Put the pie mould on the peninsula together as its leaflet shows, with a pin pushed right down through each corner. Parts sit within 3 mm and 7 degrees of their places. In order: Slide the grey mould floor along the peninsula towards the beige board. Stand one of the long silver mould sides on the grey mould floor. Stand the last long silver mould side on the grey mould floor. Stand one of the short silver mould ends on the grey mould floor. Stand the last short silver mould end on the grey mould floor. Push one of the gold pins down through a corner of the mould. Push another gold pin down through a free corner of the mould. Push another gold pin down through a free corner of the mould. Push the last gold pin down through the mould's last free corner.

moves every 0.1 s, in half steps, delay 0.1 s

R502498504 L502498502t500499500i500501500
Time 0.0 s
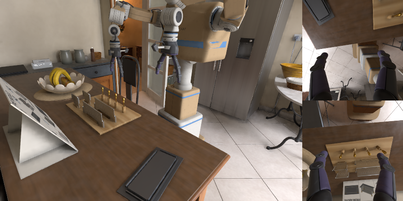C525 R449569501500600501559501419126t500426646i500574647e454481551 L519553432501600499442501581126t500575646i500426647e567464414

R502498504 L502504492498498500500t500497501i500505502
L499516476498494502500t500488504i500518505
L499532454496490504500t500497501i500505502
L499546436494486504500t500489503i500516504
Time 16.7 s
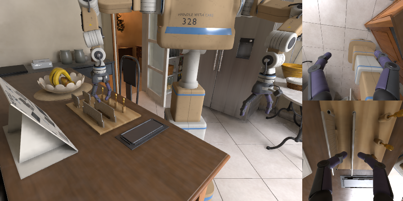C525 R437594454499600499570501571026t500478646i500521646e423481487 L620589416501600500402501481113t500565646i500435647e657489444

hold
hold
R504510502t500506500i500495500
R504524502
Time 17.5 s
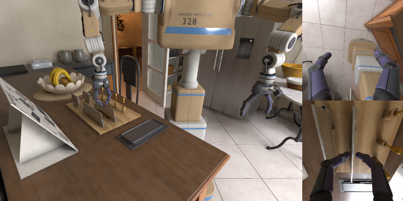C525 R438601454499600500570501571011t500486646i500515647e425484482 L620589416501600500402501481113t500565646i500435647e657489444

Rt500506500i500495500
R502500504t500506500i500495500
Ri500495500
Rt500502499i500498499
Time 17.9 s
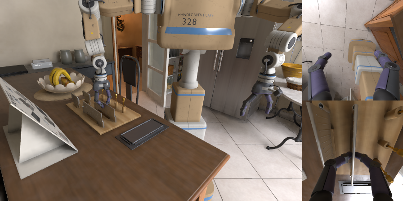C525 R438603454499600500570501571000t500493647i500510647e425486481 L620589416501600500402501481113t500565646i500435647e657489444

Rt500507496i500489495
Rt500513493i500481490
Rt500516491i500476487
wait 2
R502494502
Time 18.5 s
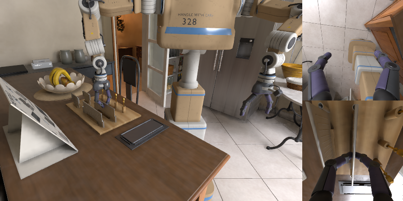C525 R438603454499600499570501571000t500495645i500508646e425486481 L620589416501600500402501481113t500565646i500435647e657489444

R502480502
R502464502
R502444504
R502428504
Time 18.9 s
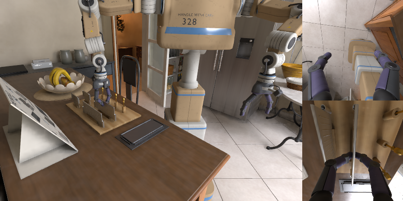C525 R438600454499600499570501571000t500495645i500508646e424484484 L620589416501600500402501481113t500565646i500435647e657489444

R500422504
R500426502
R502436500
R502452500
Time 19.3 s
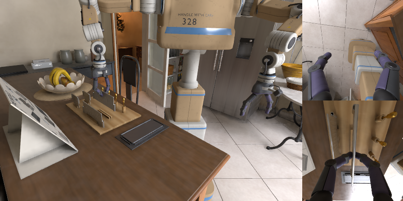C525 R438585454499600499570501571000t500495645i500508646e422479493 L620589416501600500402501481113t500565646i500435647e657489444

R502474502
hold
hold
hold
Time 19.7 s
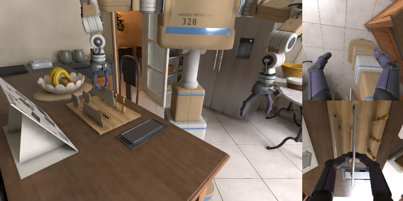C525 R438579454499600499570501571000t500495645i500508646e421478496 L620589416501600500402501481113t500565646i500435647e657489443

hold
R520490492500512500500
R538486481500524500500
R549486473500532500500
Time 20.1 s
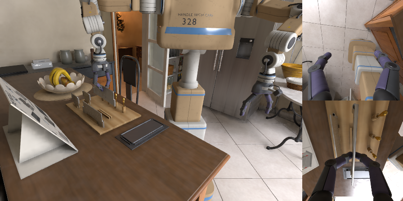C525 R440578453499600499574501567000t500495645i500508646e422478494 L620589416501600500402501481113t500565646i500435647e657489444

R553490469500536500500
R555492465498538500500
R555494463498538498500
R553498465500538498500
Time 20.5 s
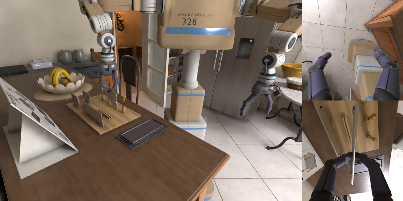C525 R451577446499600499589501546000t500495645i500508646e424479484 L620589416501600500402501481113t500565646i500435647e657489444

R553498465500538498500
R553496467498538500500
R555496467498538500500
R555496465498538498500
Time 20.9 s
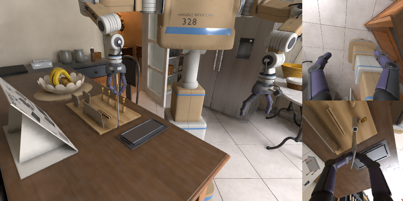C525 R462577438499600499598501519000t500495645i500508646e428481473 L620589416501600500402501481113t500565646i500435647e657489443

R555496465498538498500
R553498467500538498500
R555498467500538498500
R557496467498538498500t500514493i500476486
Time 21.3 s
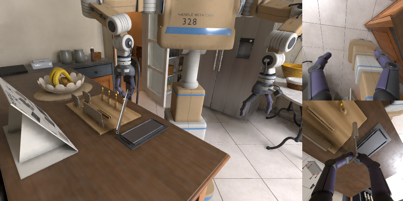C525 R473577430500600499600500491000t500495645i500509646e434483462 L620589416501600500402501481113t500565646i500435647e657489443

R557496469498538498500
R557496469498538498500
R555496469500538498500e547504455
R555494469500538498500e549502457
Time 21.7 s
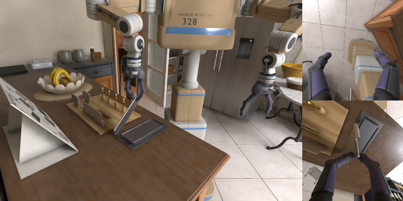C525 R485578423501600498594499465000t500495645i500509647e443485452 L620589416501600500402501481113t500565646i500435647e657489443

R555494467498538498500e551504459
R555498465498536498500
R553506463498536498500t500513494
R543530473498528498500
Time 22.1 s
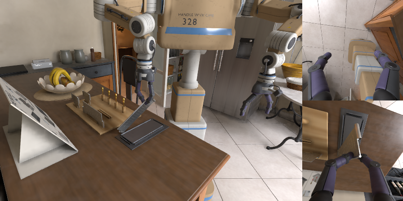C525 R496578415501600498580498440000t500495645i500510647e453486444 L620589416501600500402501481113t500565646i500435647e657489444

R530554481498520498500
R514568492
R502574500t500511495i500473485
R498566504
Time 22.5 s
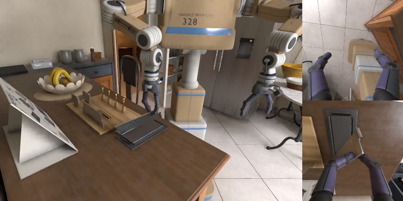C525 R502590411501600498572498431000t500496645i500511648e462493440 L620589416501600500402501481113t500565646i500435647e657489444

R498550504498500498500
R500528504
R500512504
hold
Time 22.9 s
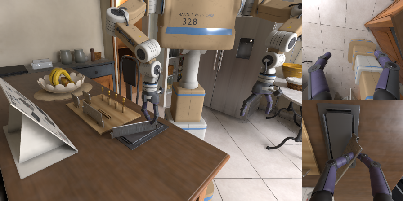C525 R502599411501600497572498431000t500497644i500511648e465499441 L620589416501600500402501481113t500565646i500435647e657489444

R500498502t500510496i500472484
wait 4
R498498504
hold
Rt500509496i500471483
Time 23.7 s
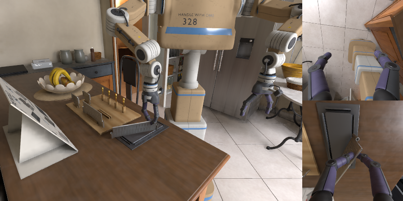C525 R501600411501600497572497431000t500496645i500511648e464500441 L620589416501600500402501481113t500565646i500435647e657489443

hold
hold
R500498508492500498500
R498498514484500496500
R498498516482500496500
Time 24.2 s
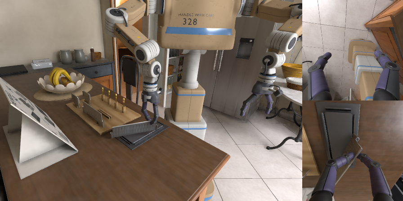C525 R501600412502600494572494431000t500496645i500511647e463500442 L620589416501600500402501481113t500565646i500435647e657489443

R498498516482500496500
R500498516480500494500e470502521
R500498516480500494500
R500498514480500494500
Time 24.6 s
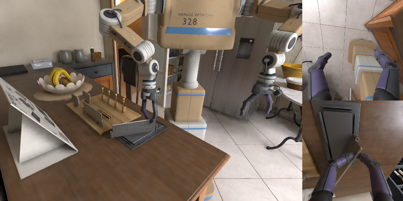C525 R501600415504598480571483432000t500496645i500511647e456501447 L620589416501600500402501481113t500565646i500435647e657489444

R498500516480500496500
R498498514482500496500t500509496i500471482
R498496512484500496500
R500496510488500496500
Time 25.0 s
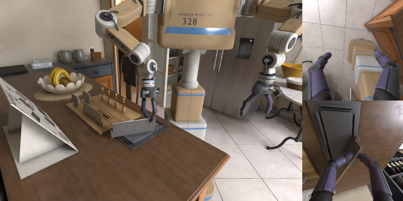C525 R500600417506594467570473434000t500496645i500511647e450502452 L620589416501600500402501481113t500565646i500435647e657489444

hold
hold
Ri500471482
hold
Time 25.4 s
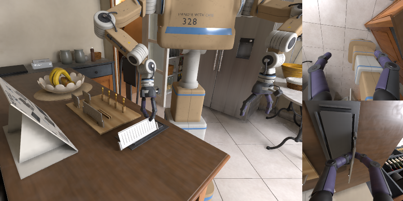C525 R500600417507593464570470435000t500494646i500508646e448503454 L620589416501600500402501481113t500565646i500435647e657489444

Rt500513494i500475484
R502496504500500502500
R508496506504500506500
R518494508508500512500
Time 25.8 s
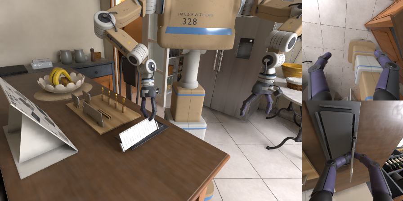C525 R500600418506593464570470435000t500493646i500507645e448503454 L620589416501600500402501481113t500565646i500435647e657489444

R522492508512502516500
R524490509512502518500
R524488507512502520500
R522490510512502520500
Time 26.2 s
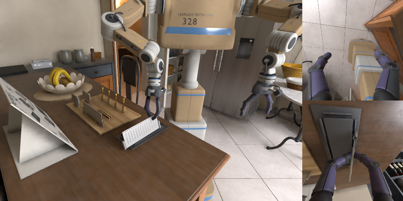C525 R505599419496596472572483433000t500493646i500507645e457504447 L620589416501600500402501481113t500565646i500435647e657489443

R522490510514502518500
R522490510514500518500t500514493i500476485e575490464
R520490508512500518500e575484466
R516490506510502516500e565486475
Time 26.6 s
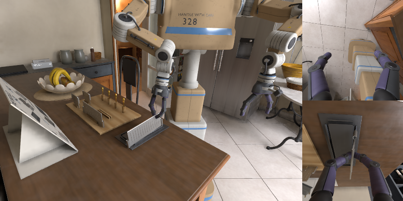C525 R509598421484597481573499432000t500493646i500507645e472504440 L620589416501600500402501481113t500565646i500435647e657489444

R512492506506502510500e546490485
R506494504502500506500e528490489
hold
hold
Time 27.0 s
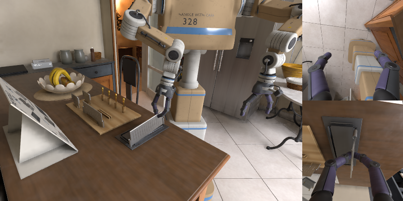C525 R511597421478596485573506432000t500493646i500507645e481502437 L620589416501600500402501481113t500565646i500435647e657489444

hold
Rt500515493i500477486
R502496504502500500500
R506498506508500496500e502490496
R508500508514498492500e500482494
